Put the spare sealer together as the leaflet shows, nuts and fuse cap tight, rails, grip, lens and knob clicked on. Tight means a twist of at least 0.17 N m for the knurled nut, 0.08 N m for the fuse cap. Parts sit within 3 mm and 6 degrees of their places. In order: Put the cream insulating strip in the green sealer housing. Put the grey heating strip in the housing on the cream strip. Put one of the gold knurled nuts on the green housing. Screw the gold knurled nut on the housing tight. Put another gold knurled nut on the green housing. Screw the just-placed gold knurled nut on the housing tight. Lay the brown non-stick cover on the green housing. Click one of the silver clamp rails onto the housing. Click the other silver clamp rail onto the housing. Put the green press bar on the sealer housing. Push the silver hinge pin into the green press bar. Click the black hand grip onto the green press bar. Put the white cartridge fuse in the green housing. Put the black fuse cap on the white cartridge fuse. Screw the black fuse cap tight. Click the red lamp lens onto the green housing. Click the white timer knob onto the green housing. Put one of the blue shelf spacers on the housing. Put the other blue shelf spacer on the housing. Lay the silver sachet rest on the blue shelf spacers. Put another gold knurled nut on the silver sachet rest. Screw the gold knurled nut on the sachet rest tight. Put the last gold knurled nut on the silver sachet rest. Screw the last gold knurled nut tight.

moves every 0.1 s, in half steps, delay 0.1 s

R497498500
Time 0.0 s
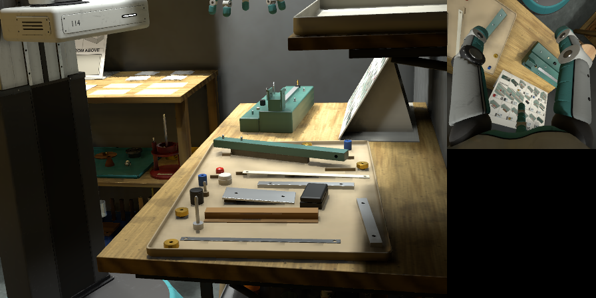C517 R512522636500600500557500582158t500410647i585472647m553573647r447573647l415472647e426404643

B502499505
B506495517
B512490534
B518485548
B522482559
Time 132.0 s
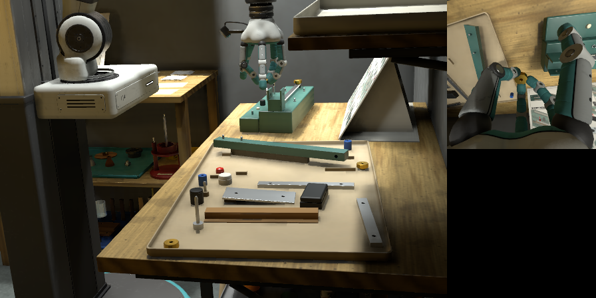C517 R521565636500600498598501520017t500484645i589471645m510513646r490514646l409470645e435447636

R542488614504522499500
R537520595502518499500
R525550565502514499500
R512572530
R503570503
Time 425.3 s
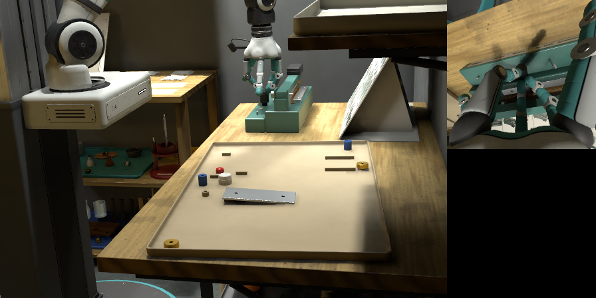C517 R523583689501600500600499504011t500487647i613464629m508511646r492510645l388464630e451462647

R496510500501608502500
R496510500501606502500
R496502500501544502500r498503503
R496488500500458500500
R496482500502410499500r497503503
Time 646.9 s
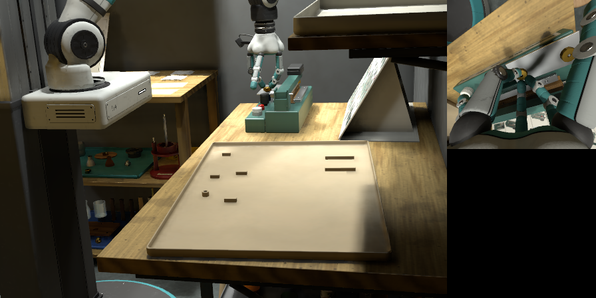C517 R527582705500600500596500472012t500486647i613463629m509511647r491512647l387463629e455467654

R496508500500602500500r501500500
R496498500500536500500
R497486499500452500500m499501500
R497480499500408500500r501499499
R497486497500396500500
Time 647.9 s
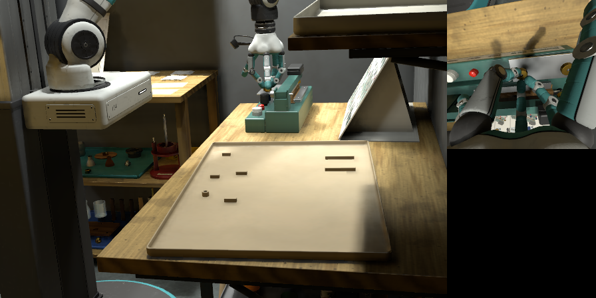C517 R527582705501600500595499530011t500485647i613463629m508512646r492509645l387463629e454467654

R496510500501604502500t500501500r499503502
R496510500501608502500r498503502
R496510500501608502500r498504503
R496510500500608500500
R496502500500554500500r498504503
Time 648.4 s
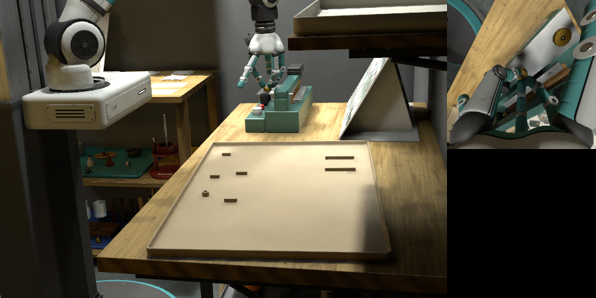C517 R526582705500600500580500440011t500486647i613463629m508512647r493510645l387463629e454467654

R497488499500466500500
R497482499502412499500r497504503
R497486499502396499500m500499500r499501501
R497498499500394500500r501499499
R499512498500394500500
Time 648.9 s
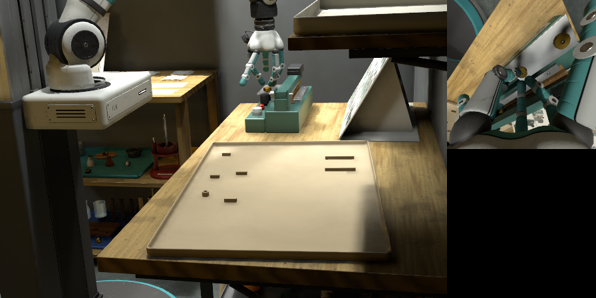C517 R526580705501600500597499474014t500486647i613463629m508512647r491513648l387463629e453466654

R499522498500410500500r501498499
R497516499500484500500
R495508498500562500500
R497508497500600500500r500499499
R497508499499608503500t500499500m501500500
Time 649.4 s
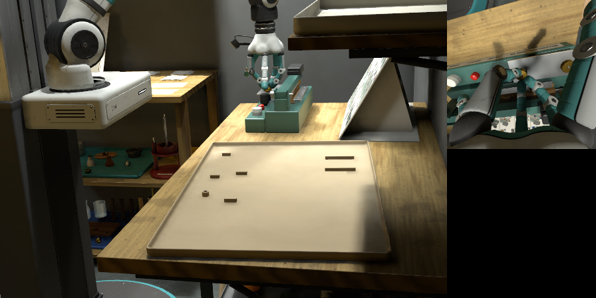C517 R527582705501600501600499510012t500486647i613463629m508511646r492512647l387463629e454467654

R497508499501608502500r500499499
R497508499500608500500m501501501
R496502500500568500500
R496490500500484500500
R497480499500422500500r501499499
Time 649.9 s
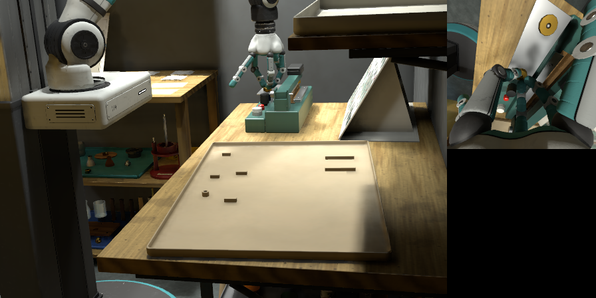C517 R527582705500600500571500429012t500486646i613463629m508511646r491512647l387463629e454467654

R497482499500398500500r501499500
R497494497500394500500m500499500
R497510499500394500500r500500501
R499522498500400500500
R499518498500466500500
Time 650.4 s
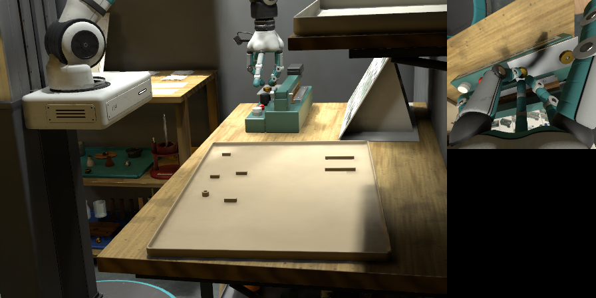C517 R526581705500600500598500520012t500486646i613463629m509511647r492511647l387463629e454467654

R495512498500550500500
R494510500500596500500r499503502
R494510500501608502500r498504502
R496510500501610502500r497504502
R495510498501608502500t500500501
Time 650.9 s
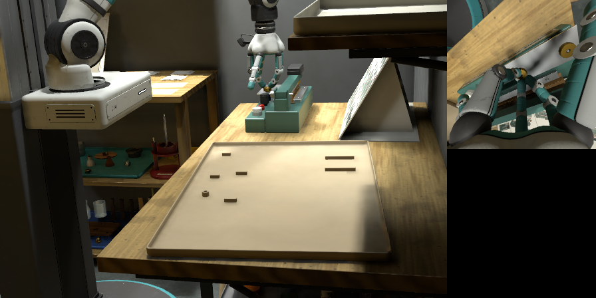C517 R527582705501600500597499474010t500486646i613463629m509511647r493509645l387463629e454467654

R496506500501582502500r497504503
R496494500500502500500r497504504
R496482500500430500500
R497482497500400500500r497504503
R499490496500398500500r500499499
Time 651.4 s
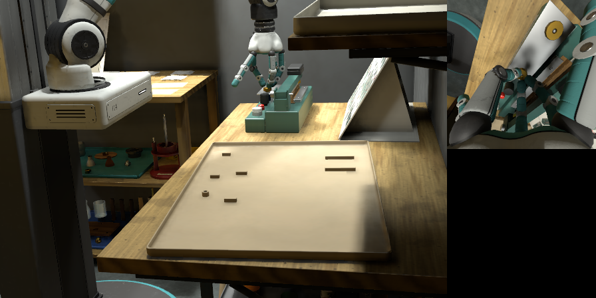C517 R526580705500600500590500457014t500486647i613463629m509511647r490513648l387463629e453466654

R497496499500430500500r501498498
R498498501500472500500t500500499
Rr501499499
hold
R497498499500498500500
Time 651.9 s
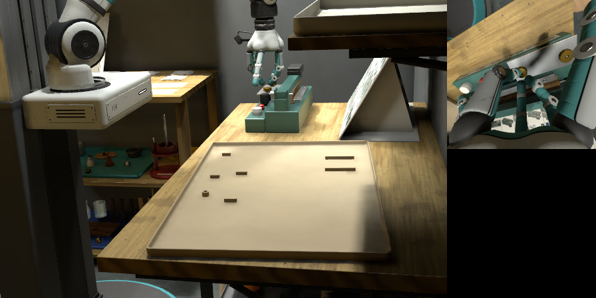C517 R526580705500600500600500497012t500486646i613463629m509511647r491512647l387463629e453466654

R497508499500464500500
R499522498500422500500
R499520498500456500500
R497508497500538500500
R497508497500590500500m500501500
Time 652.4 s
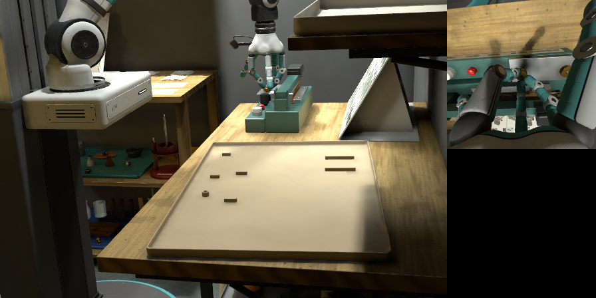C517 R527582705500600500597500525011t500486646i613463629m509510647r492511646l387463629e454467654

R497508497500606500500t500500501
R495508498500608500500
R496508500501608502500m499502500
R497506499501594502500t500499501r500500501
R497496499500520500500
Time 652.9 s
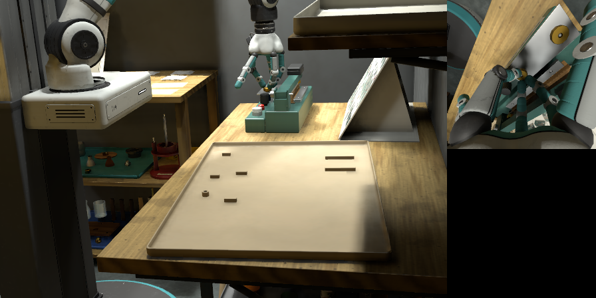C517 R526582705500600500576500435012t500487646i613463629m509511646r492512646l387463629e455467654

R497484499500440500500m499501500
R497482499500402500500m500499500
R499488496500396500500m500499500
R497504497500394500500
R497518499500394500500
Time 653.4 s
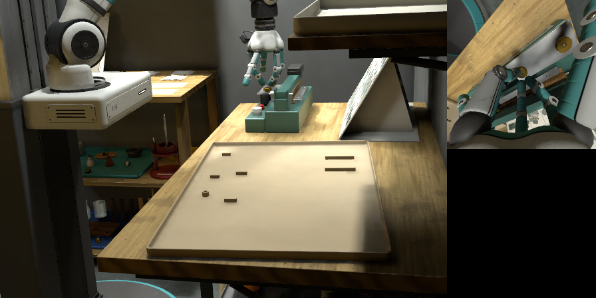C517 R526580705500600500600500492012t500486647i613463629m508512646r492512647l387463629e454467654

R497520499500434500500
R497512499500518500500
R497510497500582500500t500500499
R497510497500606500500m502501501r500500499
R497510497501610502500m502501502
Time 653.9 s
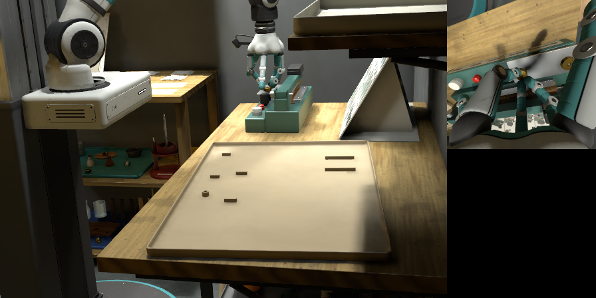C517 R527582705501600500600499492011t500486647i613463629m507510645r492512647l387463629e454467654

R495510498501608502500
R495508498500602500500m502503503r500499500
R495498498498536501500t500499501m502504504
R495486498499452503500m503505504
R497482497500408500500
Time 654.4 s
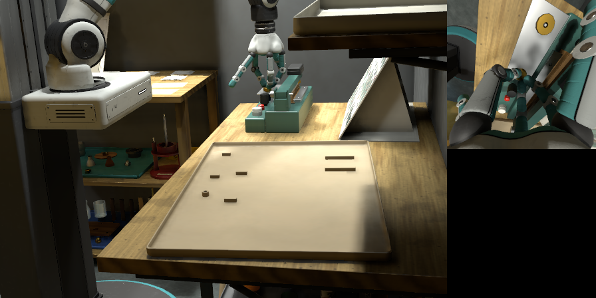C517 R526582705500600500576499435011t500486646i613463629m508510646r492511647l387463629e454467654

R497486497500396500500m501502500
R497500499500394500500m499499499
R498516501500394500500
R497522499500420500500m499499499
R497514499500500500500m499499499
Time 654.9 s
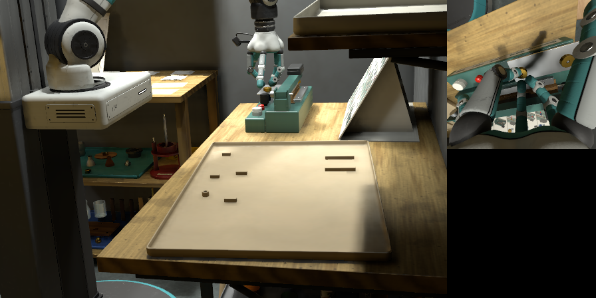C517 R526582705500600500598500518013t500485647i613463629m509512648r492511647l387463629e454467654

R497508497500574500500t500501500
R497508497500604500500r500501501
R497508497501608502500
R497508499501608502500
R497508499501608502500
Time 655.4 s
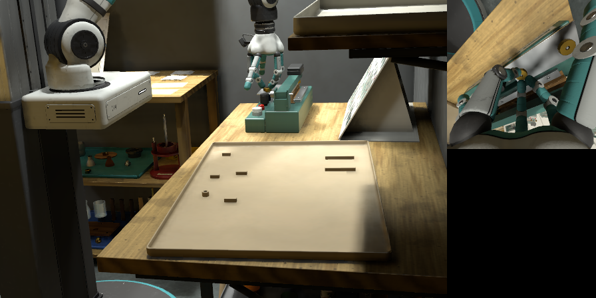C517 R526582705501600500594499466012t500486647i613463629m509512647r492511646l387463629e454467654

R497500499500552500500r499501501
R497488499500466500500m498499500
R497482499500414500500t500501499
R497484497500398500500m499500500
R497496497500394500500m501500500
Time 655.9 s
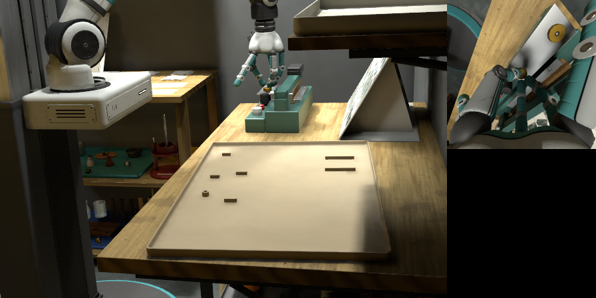C517 R526580705500600500593500464011t500487646i613463629m507511647r492511647l387463629e454466654

R497512499500394500500
R498522501500408500500t500499501m501500500
R497516499500482500500
R497510497500564500500r500500499
R497510497498600501500
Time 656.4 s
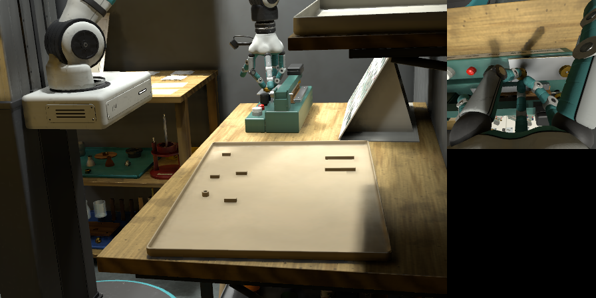C517 R527582705501600501598499519010t500487646i613463629m507510645r491512647l387463629e454467654

R495510498498608501500m502503502
R495510498501610502500
R495510498501608502500
R495504498500568500500t500498501m503503503
R495492498498484501500m503504503
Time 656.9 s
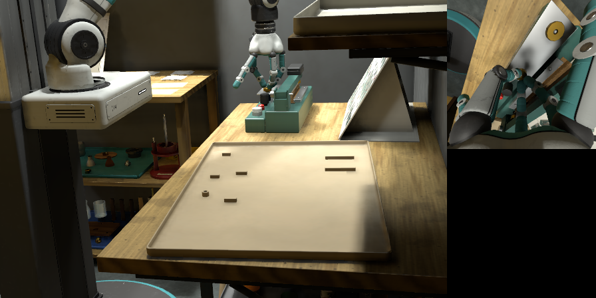C517 R527582705501600500572500431010t500487646i613463629m507510645r491511646l387463629e454467654

R497482497498420501500m503504503
R499484498500398500500
R497494499500394500500m500499500
R497510499500394500500t500501500m499498499
R497522499500400500500
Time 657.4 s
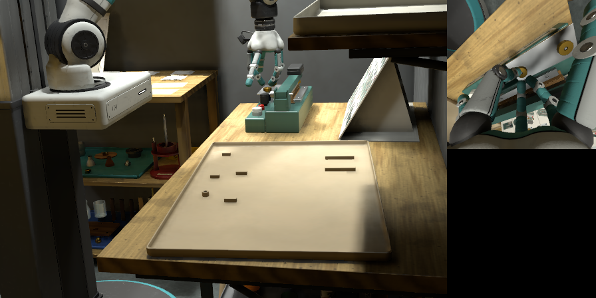C517 R526580705500600500600500490014t500485647i613463629m510513648r491511646l387463629e454467654

R497518499500466500500m499499499
R497508497500552500500
R497508499500596500500r500500501
R497508499501606502500t500500499m499499499r500500501
R497508499501608502500m498499499
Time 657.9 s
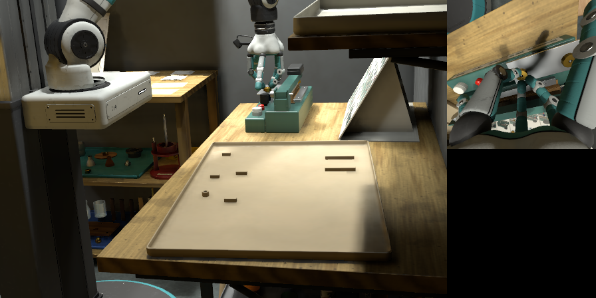C517 R526582705501600500600499494012t500486647i613463629m509512647r492512646l387463629e454467654

R497508499500610500500r500500501
R497504499500582500500
R496492500500502500500m498500500r499500502
R496482500500430500500
R497482499500400500500
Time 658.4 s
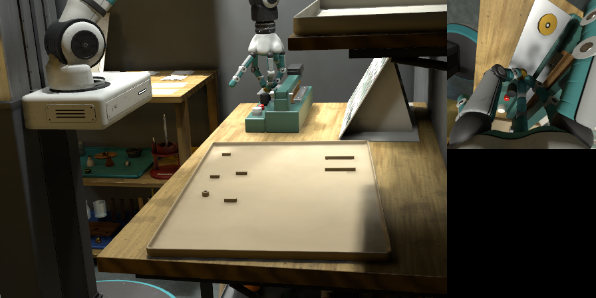C517 R526582705500600499580499441012t500486646i613463629m508511646r492512647l387463629e454467654

R499490496500394500500m501500500r500500499
R499506498500394500500t500500501
R497520499500396500500
R497520499500450500500
R497508499500536500500
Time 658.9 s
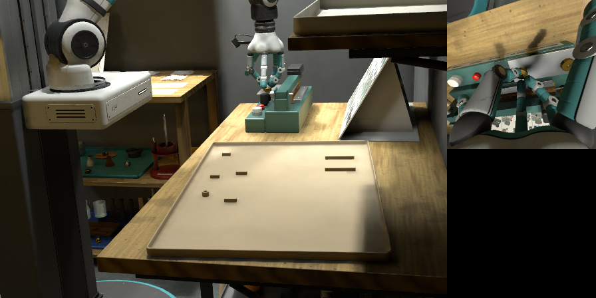C517 R526582705501600500595499530011t500486647i613463629m508511646r491511646l387463629e454467654

R497508499500590500500
R497508499501606502500m500501501
R497508499501608502500
R497508499500608500500
R497506499500594500500t500499500
